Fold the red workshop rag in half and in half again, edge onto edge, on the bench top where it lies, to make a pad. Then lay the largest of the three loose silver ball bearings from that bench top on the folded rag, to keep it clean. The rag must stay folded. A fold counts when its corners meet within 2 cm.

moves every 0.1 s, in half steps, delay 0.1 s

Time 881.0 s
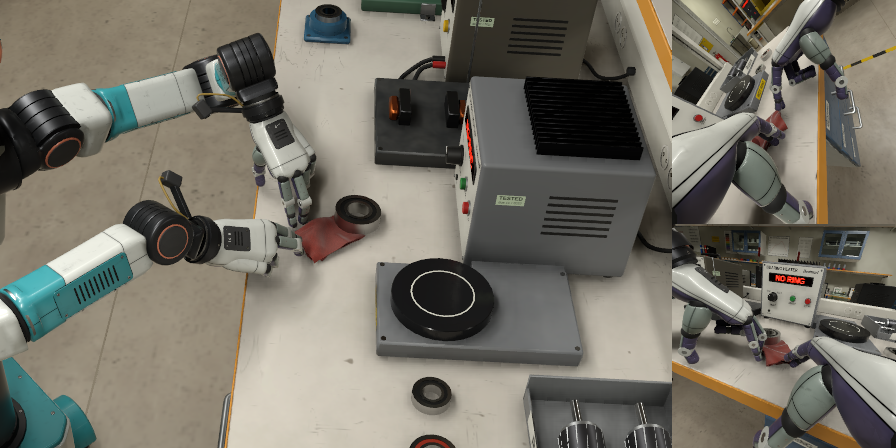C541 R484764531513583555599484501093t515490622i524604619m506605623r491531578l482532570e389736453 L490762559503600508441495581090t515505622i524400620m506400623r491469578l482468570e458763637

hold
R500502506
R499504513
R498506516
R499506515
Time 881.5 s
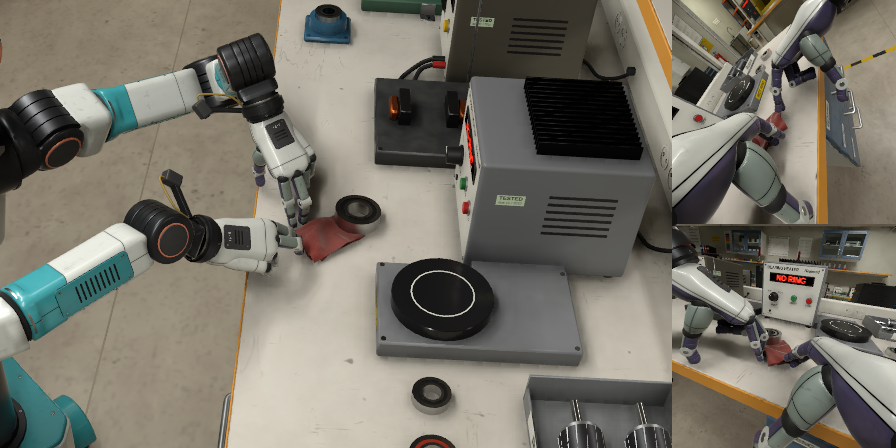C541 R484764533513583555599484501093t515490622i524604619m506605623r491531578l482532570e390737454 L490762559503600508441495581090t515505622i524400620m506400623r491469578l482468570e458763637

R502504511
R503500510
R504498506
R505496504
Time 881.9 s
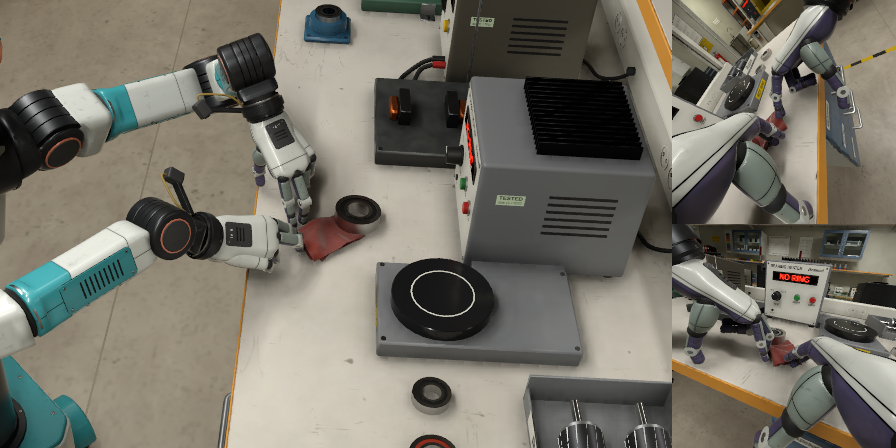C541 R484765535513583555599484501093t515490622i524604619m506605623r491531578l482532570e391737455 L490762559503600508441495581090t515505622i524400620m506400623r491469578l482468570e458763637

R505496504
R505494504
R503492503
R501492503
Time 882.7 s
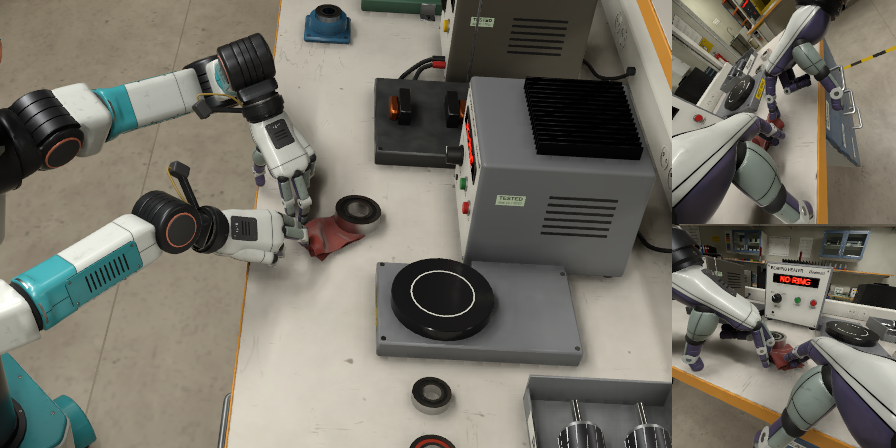C541 R486763536513583555599484501093t515490622i524604619m506605623r491531578l482532570e392736457 L490762559503600508441495581090t515505622i524400620m506400623r491469578l482468570e458763637

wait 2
R501498498
R502498494
R504500495
R504500495
R504500495
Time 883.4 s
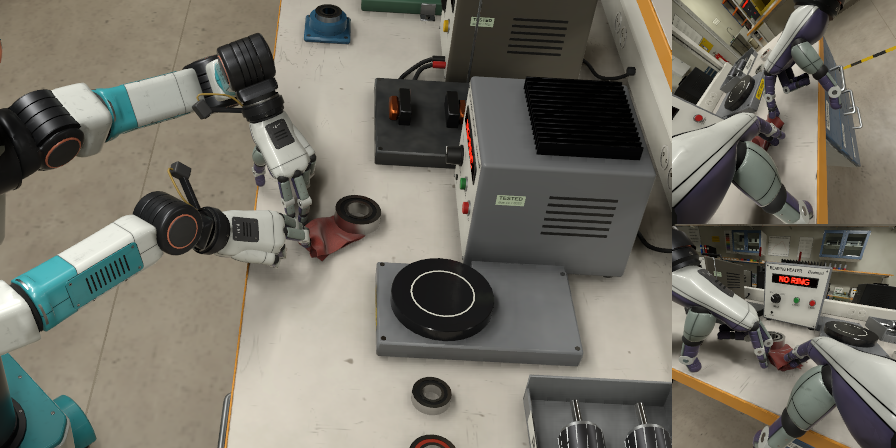C541 R487763535513583555599484501093t515490622i524604619m506605623r491531578l482532570e392736457 L490762559503600508441495581090t515505622i524400620m506400623r491469578l482468570e458763637

hold
R501500496
hold
hold
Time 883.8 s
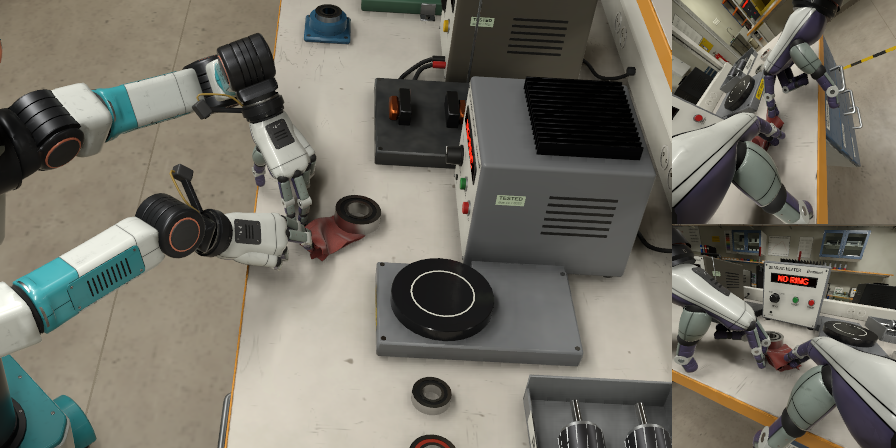C541 R487763535513583555599484501093t515490622i524604619m506605623r491531578l482532570e392737457 L490762559503600508441495581090t515505622i524400620m506400623r491469578l482468570e458763637

hold
R497500501
R496502500
R494504500
R494506500
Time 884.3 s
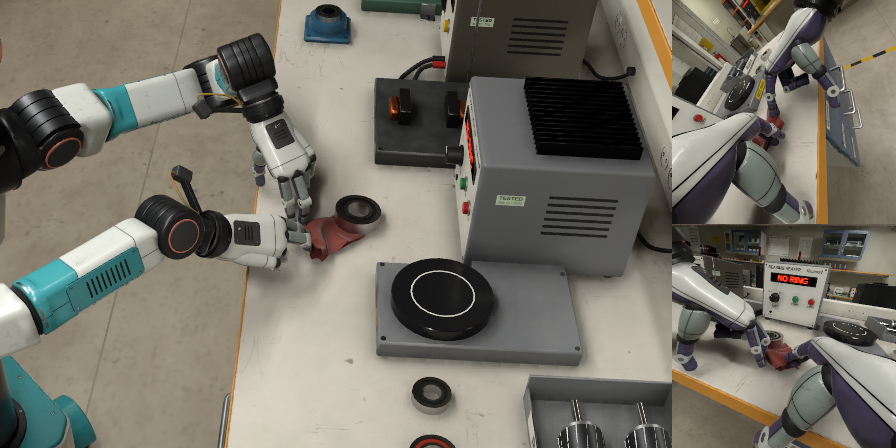C541 R487764534513583555599484501093t515490622i524604619m506605623r491531578l482532570e392737457 L490762559503600508441495581090t515505622i524400620m506400623r491469578l482468570e458763637

R494504500e494498493
R493502497e494496493
R493500495e494498493
R493500495e494498493
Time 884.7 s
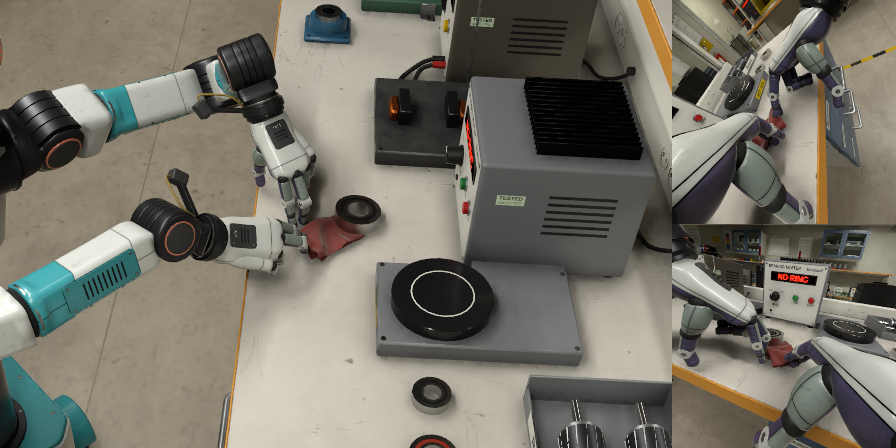C541 R486765534513583555599484501093t515490622i524604619m506605623r491531578l482532570e391737455 L490762559503600508441495581090t515505622i524400620m506400623r491469578l482468570e458763637

R491498495
R490496492
R491494490
R492494488
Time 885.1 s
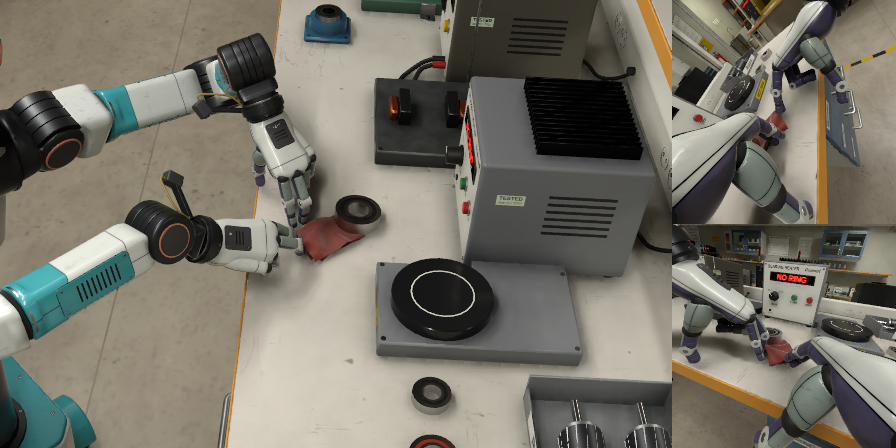C541 R484764532513583555599484501093t515490622i524604619m506605623r491531578l482532570e390736454 L490762559503600508441495581090t515505622i524400620m506400623r491469578l482468570e458763637

R495496492
hold
hold
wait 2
R506498500 L502484501499498502500
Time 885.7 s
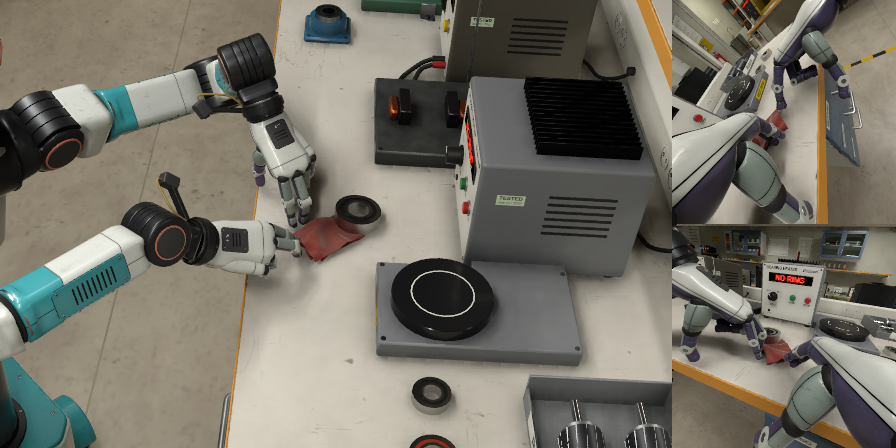C541 R483764531513583555599484501093t515490622i524604619m506605623r491531578l482532570e389736452 L490762559503600508441495581090t515505622i524400620m506400623r491469578l482468570e458763637

R515496499 L507468503497494503500
R522494500 L525456501495492502500
R526494499 L543454500495490502500
R523498500 L559462497494488504500
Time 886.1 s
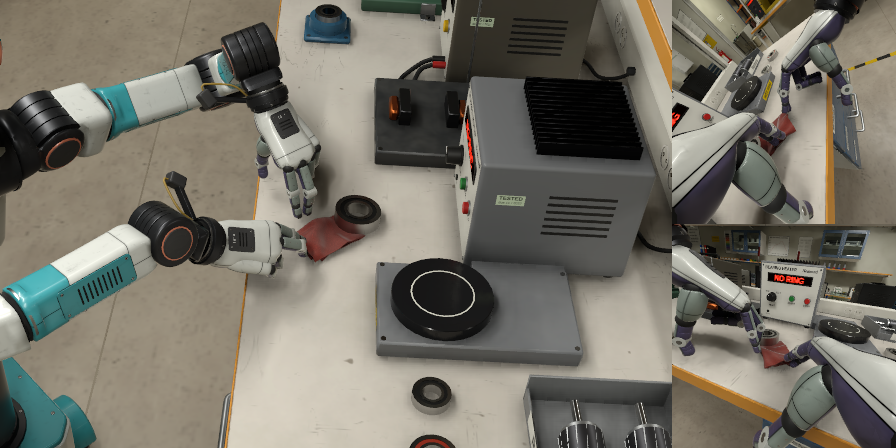C541 R486763531513583555599484501093t515490622i524604619m506605623r491531578l482532570e390736454 L492756559501600506438496579090t515505622i524400620m506400623r491469578l482468570e460759636

R518500503 L569474494492486503500
R514504503 L574488492492486503500
R507508503 L575496490494486504500
R502510501 L569506488494488504500
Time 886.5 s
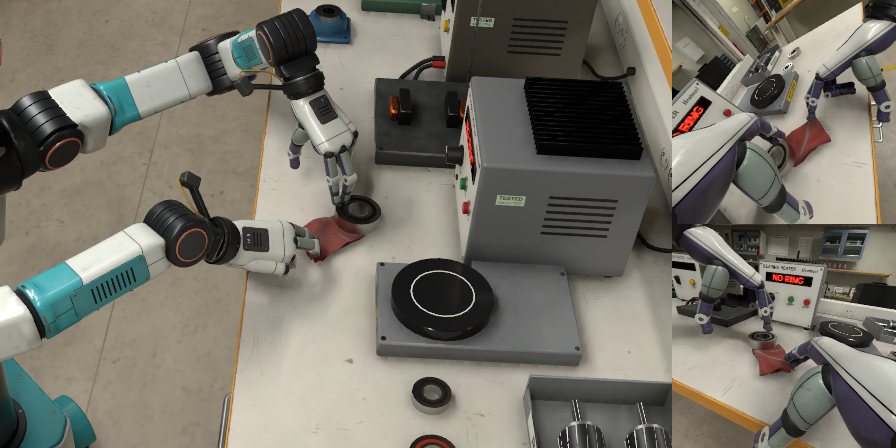C541 R491764531513583555599484501093t515490622i524604619m506605623r491531578l482532570e393738457 L507751557497600501431497573090t515505622i524400620m506400623r491469578l482468570e462750634

R500508500 L559514486493490502500
R500508500 L541518488496492500500
R500506500 L523516492498494499500
L508510495498496499500
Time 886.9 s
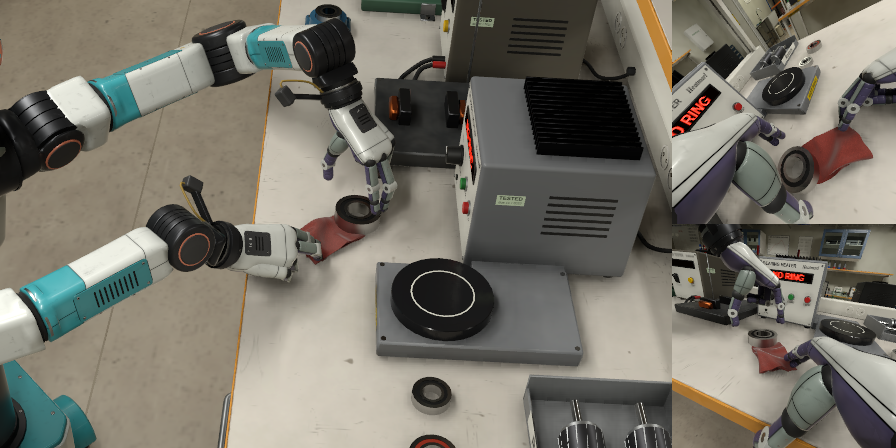C541 R491766531513583555599484501093t515490622i524604619m507605623r491531578l482532570e393739457 L519753555494600497426498567090t515505622i524400620m506400623r491469578l482468570e464744632

R500502500
R503502499m499500500
R504502500
R506500500
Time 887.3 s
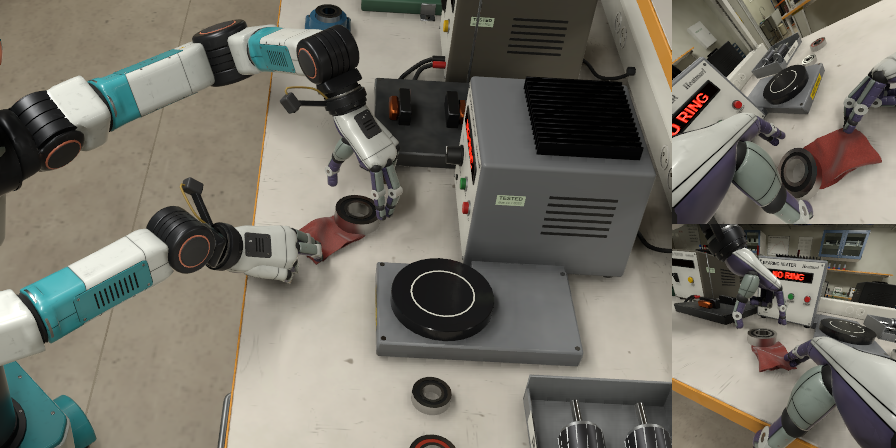C541 R491766531513583555599483501093t515490622i524604619m507605623r491531578l482532570e393739457 L521754554494600496425498566090t515505622i524400620m506400623r491469578l482468570e464744632

R507500498
R507500498
hold
Rm498500501
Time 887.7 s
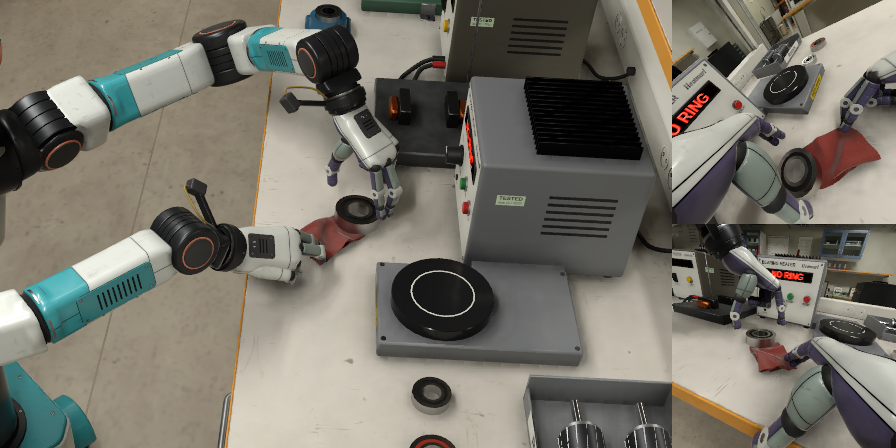C541 R493766531513583555599483501093t516489622i524604619m507605623r491531578l482532570e394739458 L521754554494600496425498566090t515505622i524400620m506400623r491469578l482468570e464744632

R503500499
Rt499503501
hold
Rt499504501m498499500
Rt499505501
Rt498506501 L497498501
Rt498506501 L486498503501502498500
Rt498507501 L472496506503506499500
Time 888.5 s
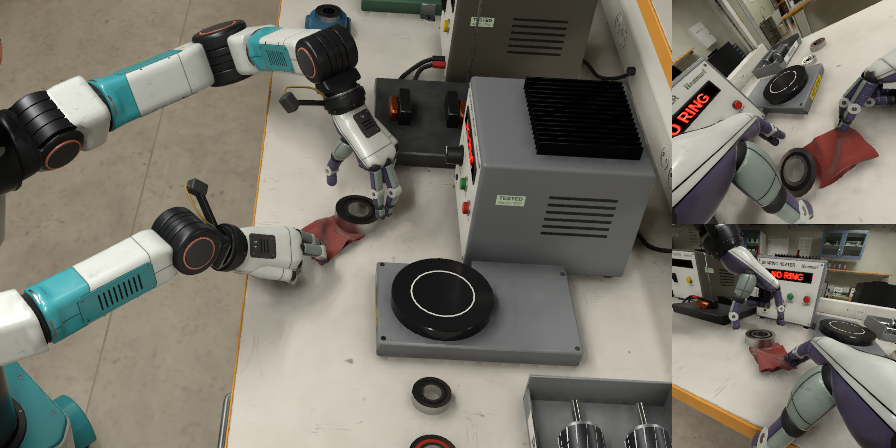C541 R493766531513583555599483501093t516488622i524604619m506606623r491531578l482532570e394740458 L520754554494600496425498566090t515505622i524400620m506400623r491469578l482468570e464744632

Rm498498500 L452496507505510498500
Rt498507501 L436498505506512496500
L429500500506512496500
Rt498507501 L427504495508512497500
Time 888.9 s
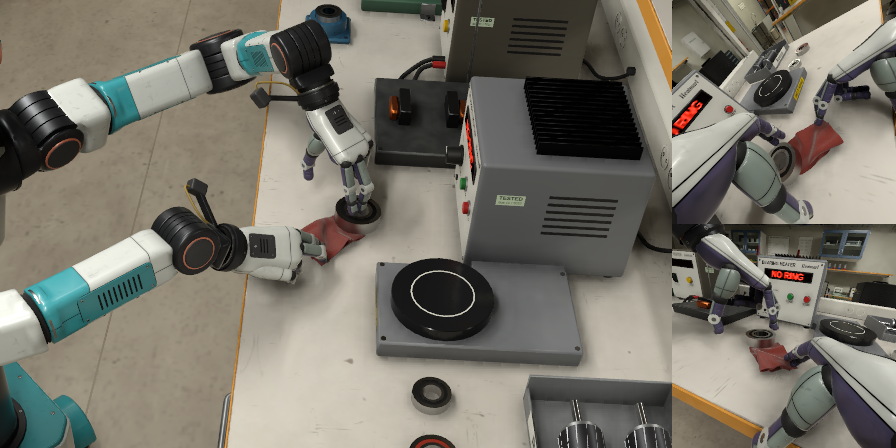C541 R493766531513583555599483501093t515488622i524604619m506606622r491531578l482532570e394740458 L509754555497600500430498571090t515505622i524400620m506400623r491469578l482468570e463749634

Rt498508501 L426506491508514497500
Rm499497501 L430510488508514497500e496508505
L437518484507512498500e495504507
L449526482507510498500
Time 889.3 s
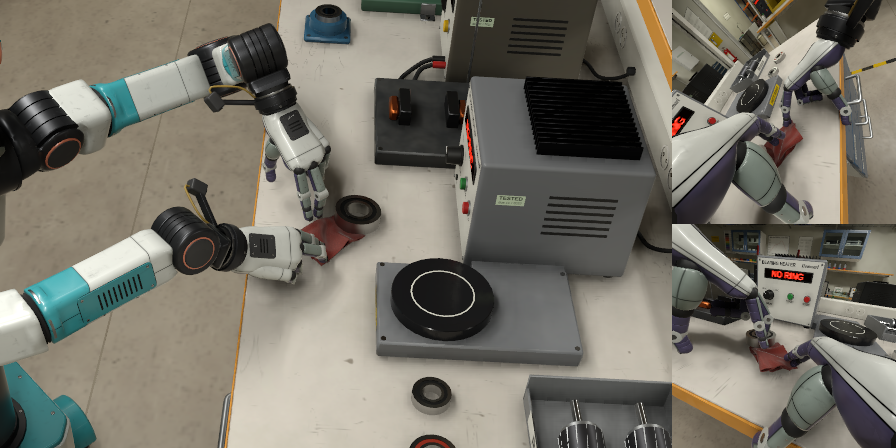C541 R493766531513583555599484501093t515489622i524604619m506606622r491531578l482532570e394740458 L493755553501600506437497577090t515505622i524400620m506400623r491469578l482468570e461753635

Rt498508501m499496501 L469526486504508500500
L488522491503506499500
L498520495500504500500
Rt497509501 L501518498
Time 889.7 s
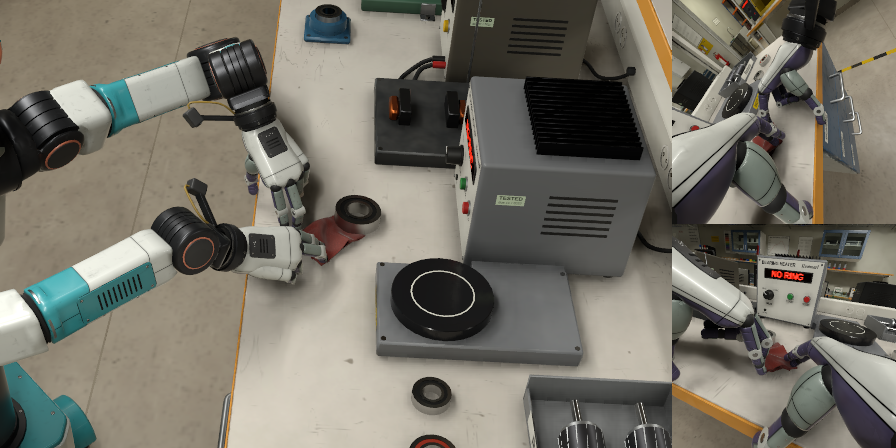C541 R493766531513583555599483501093t515489622i524604619m506606623r491531578l482532570e394740458 L488761551503600509441495581090t515505622i524400620m506400623r491469578l482468570e461754636

Rm499496501 L502514501
Rt497509502m499495501 L500510500
L500508500
hold
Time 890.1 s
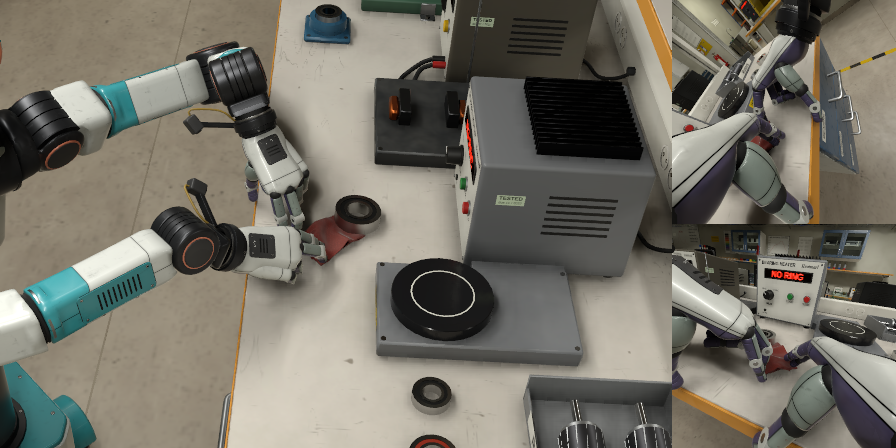C541 R493766531513583555599483501093t515489622i524604619m506605623r491531578l482532570e394739458 L488763551503600508441495581090t515505622i524400620m506400623r491469578l482468570e460757636

Rt498510502
Rt498511502
R503498499 L500504500
R503492499
R501488498t498512502
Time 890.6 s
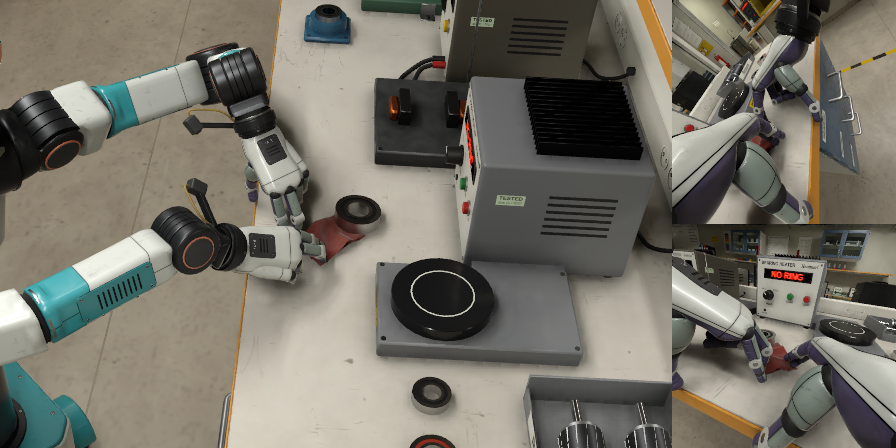C541 R493766531513583555599483501093t515489622i524604619m506604623r491531578l482532570e394739458 L488764551503600508441496581090t515505622i524400620m506400623r491469578l482468570e460757636

R497484497 Lm501500499
R493484495m501502500
R491488495m501503499 L500504500
Rt500508501m501503499 Lm500499500
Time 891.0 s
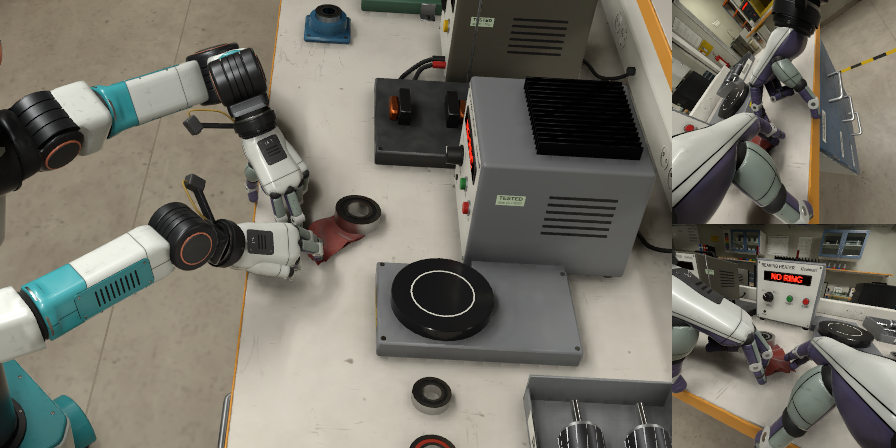C541 R492764530513583555599484501093t514492622i524604619m505602624r491531578l482532570e393738458 L488764551503600508441496581090t515505622i524400620m506400622r491469578l482468570e460757636

R498496499 Lm500499501
Rt500502500m500501500
Rt500499500
Rt500497500
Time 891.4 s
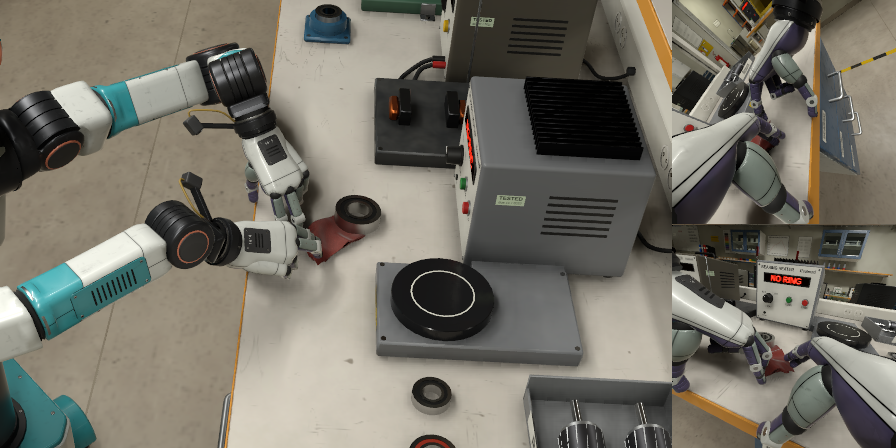C541 R491763530513583555599484501092t514498623i524604619m506605623r491531578l482532570e393738457 L488764551503600507441496581090t515505622i524400620m506400623r491469578l482468570e460757636

Rt500495499
R495494502t500495499 L500504500
R492490505t501495499 L502504501
R491492507 L503504499
R492496510t501497500 L504504500
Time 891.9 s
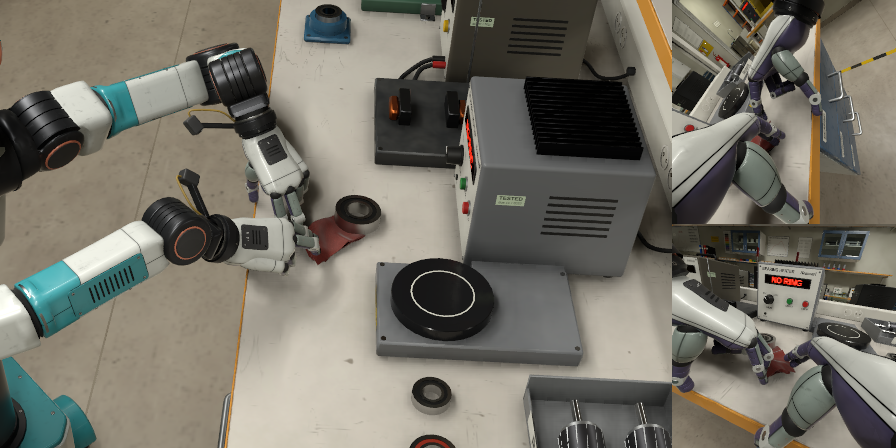C541 R490762531513583555599484501093t515492622i524604619m506605623r491531578l482532570e392737457 L488764551503600507441496581090t515505622i524400620m506400623r491469578l482468570e460757636

R494502510 L504504500
R498504510t500499500 Lm500498500
R501508509 L503504499
R500508504
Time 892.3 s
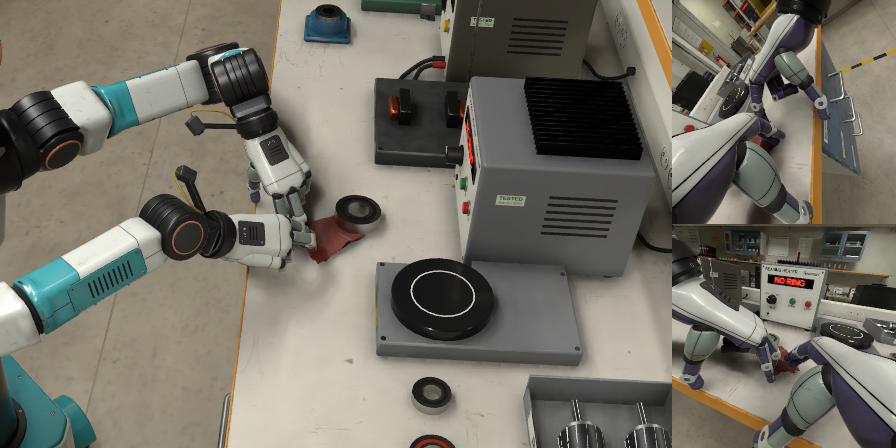C541 R489762533513583555599484501093t515490622i524604619m506605623r491531578l482532570e392736457 L488764550503600507441496581090t515505622i524400620m507400623r491469578l482468570e460757636

R499504502
hold
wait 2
R500504500 L499504502
R498510499
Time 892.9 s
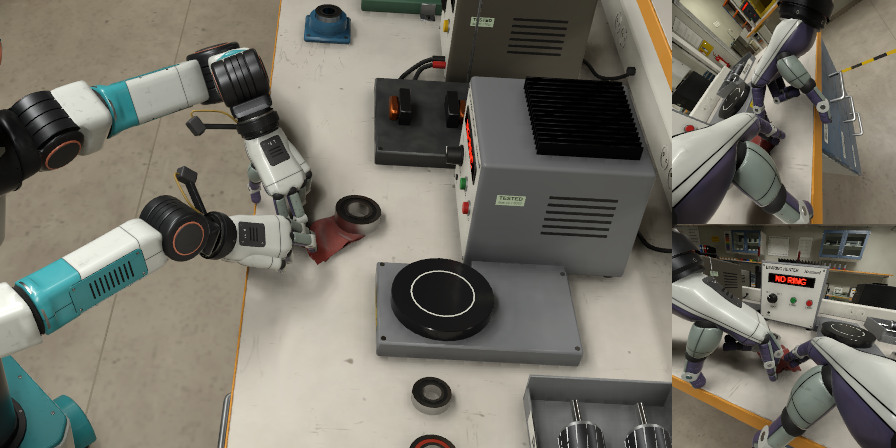C541 R489763533513583555599484501093t515490622i524604619m506605623r491531578l482532570e393737457 L489764550503600507441496581090t515505622i524400620m507400623r491469578l482468570e460757636

R498512499 L497504503
R498510499
R500508500 L497504501m500500501
R500506500 L497504501m500501501
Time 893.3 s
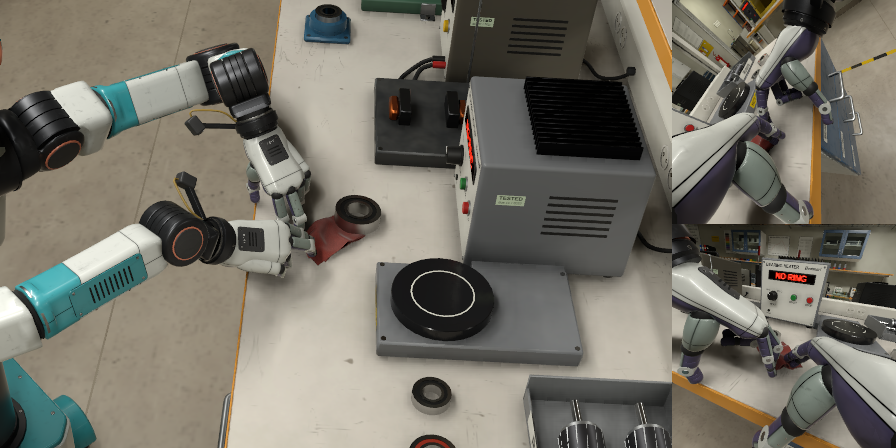C541 R489765533513583555599484501093t515490622i524604619m506605623r491531578l482532570e392738457 L488764551503600507441496581091t515505622i524400620m506398623r491469578l482468570e460757636

Lm500502501
R501502498
Lm501503501
R503502497 Lm501504500
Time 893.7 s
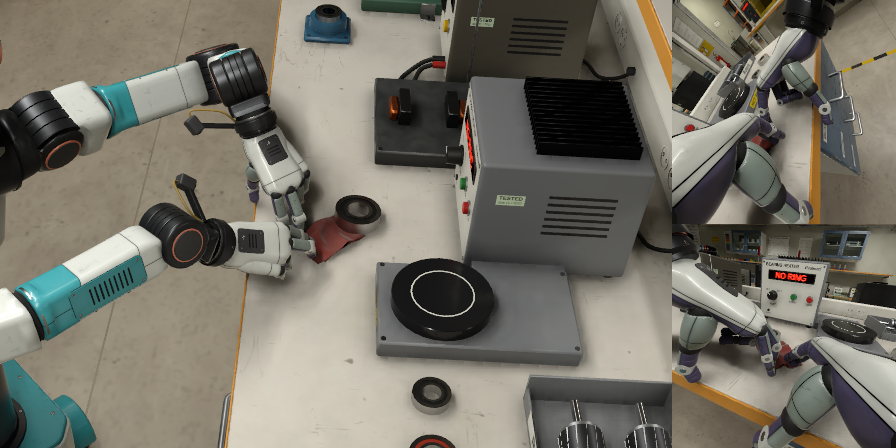C541 R489766533513583555599483501093t515490622i524604619m507606623r491531578l482532570e392738456 L488764551504600507441496581091t515505622i524400620m506397623r491469578l482468570e460758636

R505502498m499499500
R503502497m498499500 Lm501504500
R503500497 Lm500504501
Lm500504501
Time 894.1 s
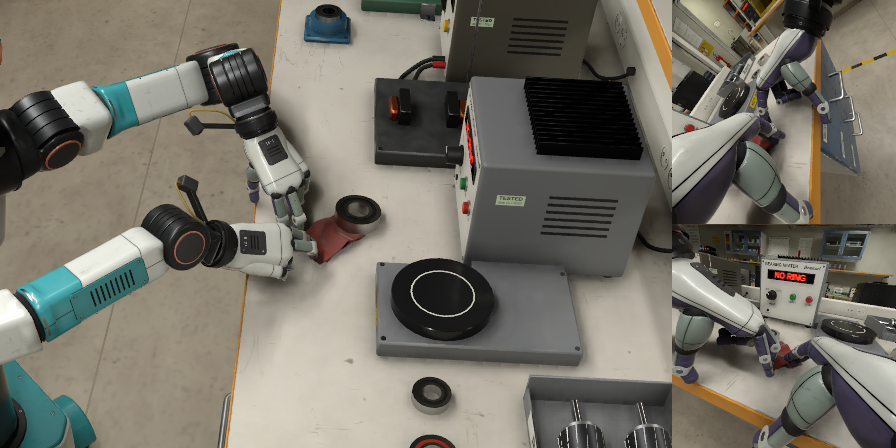C541 R489766532513583555599483501093t515490622i524604619m507606622r491531578l482532570e393739457 L488764551503600507441496581091t515505622i524400620m506398623r491469578l482468570e460758636

Rm498499501 Lm500505501
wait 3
Rm498499500 Lm501505501
hold
hold
R500498500
R498492499
R498488499
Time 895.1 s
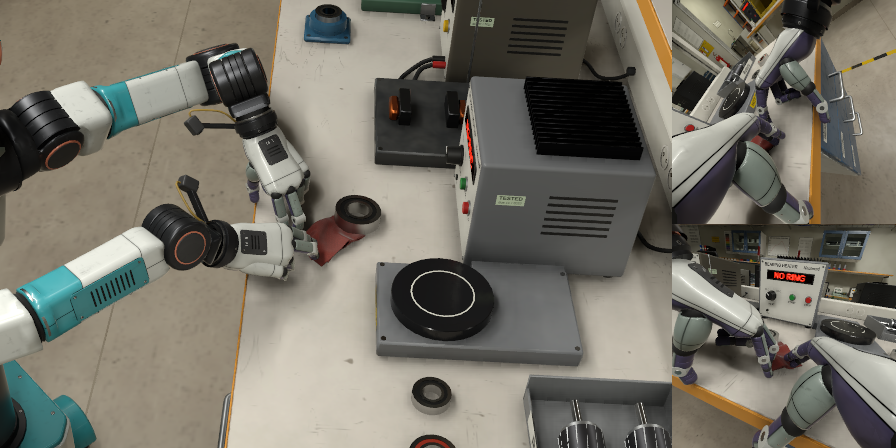C541 R490765532513583555599483501093t515490622i524604619m506605623r491531578l482532570e393739457 L488764551504600507441496581090t515505622i524400620m507400623r491469578l482468570e460758636

R494486498 Lm500505500
R491486496m501500500
R490490494
R490494492
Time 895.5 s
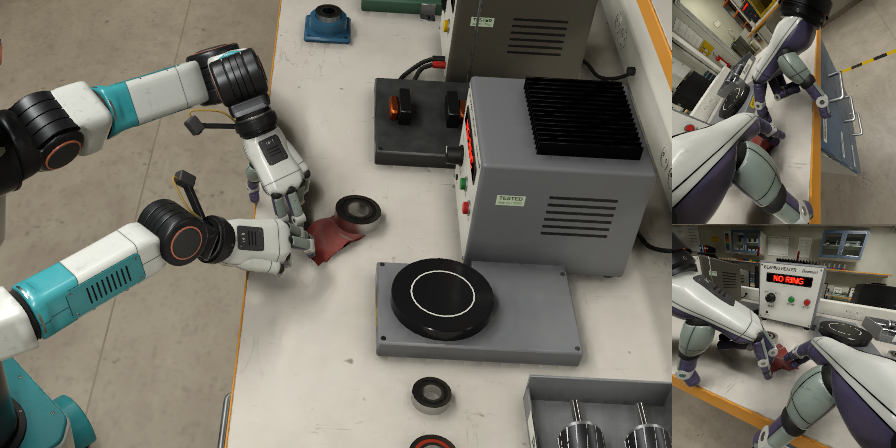C541 R488763531513583555599484501093t515490622i524604619m505605623r491531578l482532570e392737456 L488764551504600507441496581089t515505622i524400620m507401623r491469578l482468570e460758636

R494496493
R497498497 Lm500502501
hold
hold
Lm500502501
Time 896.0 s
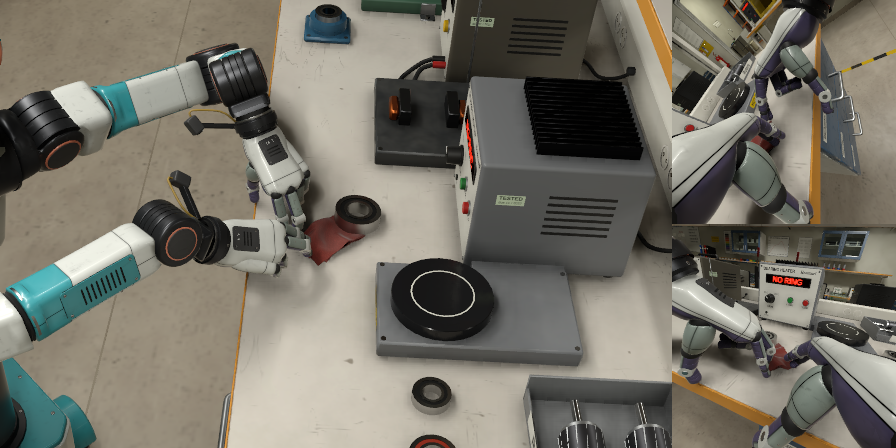C541 R487762530513583555599484501093t515490622i524604619m506605623r491531578l482532570e391737455 L488764551504600507441496581089t515505622i524400620m507401623r491469578l482468570e460758636

Lm500501501
hold
R502500507
R503502514
R504504517
R504508512 Lm499500500
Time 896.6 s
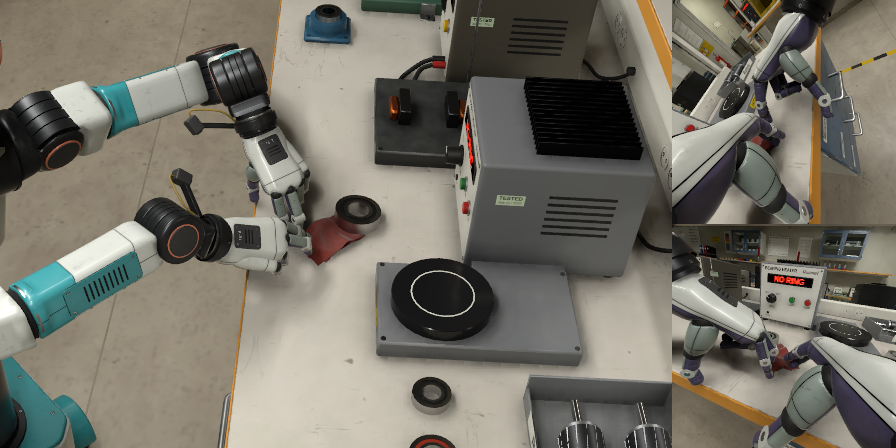C541 R488763532513583555599484501093t515490622i524604619m506605623r491531578l482532570e391737455 L488764551504600507441496581089t515505622i524400620m507401623r491469578l482468570e460758636

R504510506
R503510503
R502510501
R500508500 Lm500499500
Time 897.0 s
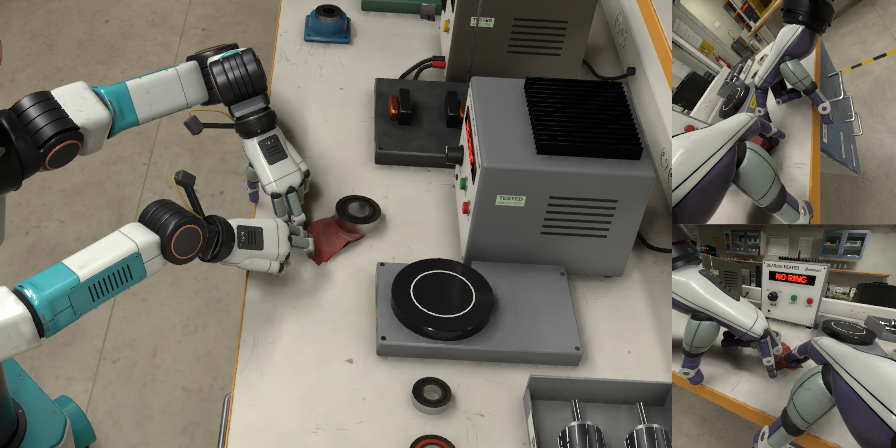C541 R488765533513583555599484501093t515490622i524604619m506605623r491531578l482532570e392738457 L488764551504600507441496581089t515505622i524400620m506401623r491469578l482468570e460758636

R498506499
Rm500501500 L499504502
hold
L497504503
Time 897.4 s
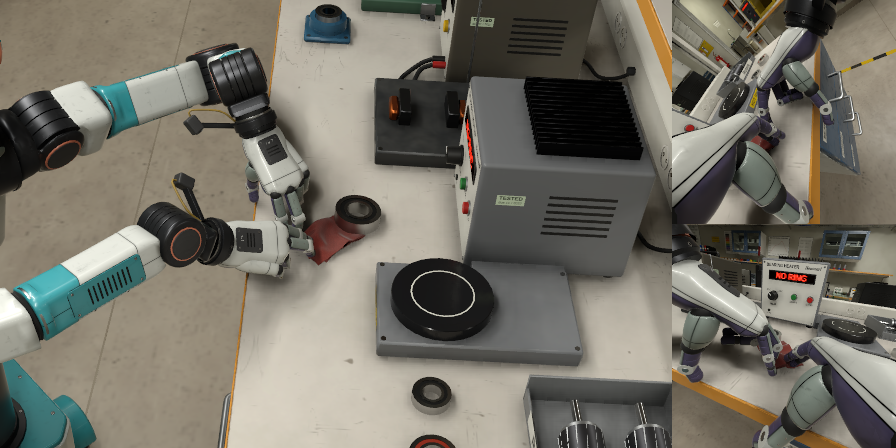C541 R488766533513583555599483501093t515490622i524604619m507606623r491531578l482532570e392738456 L488764551503600507441496581090t515505622i524400620m506400623r491469578l482468570e460758636

Rm499499500 L496504505
hold
R502502501 L497504503
L497504503
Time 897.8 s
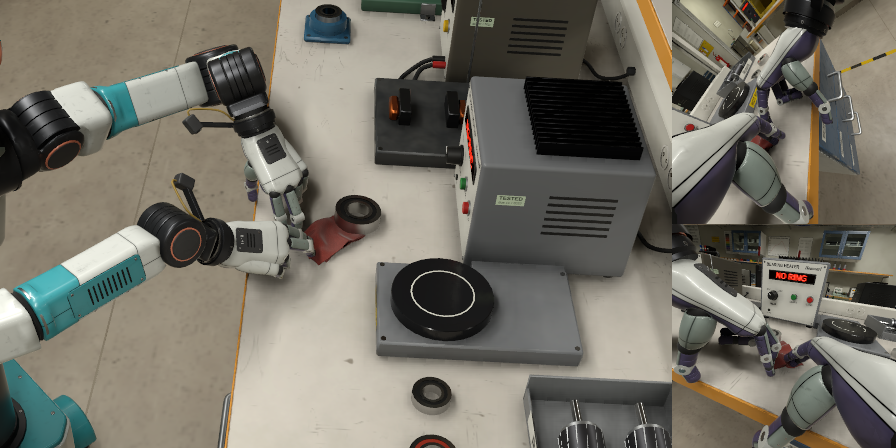C541 R488766533513583555599483501093t515490622i524604619m507606623r491531578l482532570e392738456 L487764551503600507441496581091t515505622i524400620m506398623r491469578l482468570e460758636

Lm501503500
hold
Rm498499501 Lm501505501
hold
Lm501505501
hold
Lm501506501
R500498500 L499500502
R500494500m498498500 L499498502
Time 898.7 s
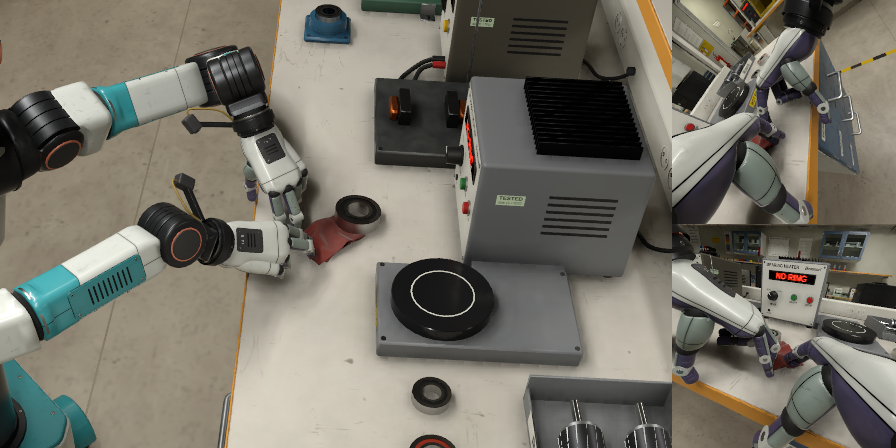C541 R488766533514583555599483501093t515490622i524604619m507605623r491531578l482532570e392738456 L487764551503600507441496581090t515505622i524400620m507399623r491469578l482468570e460759636

R498490499 L499494502m500504501
R496488500 L498490506
R490488498m500501500e493488495 L496486509m499500500
R486490497m501501500e490488492 L497486514m499497499
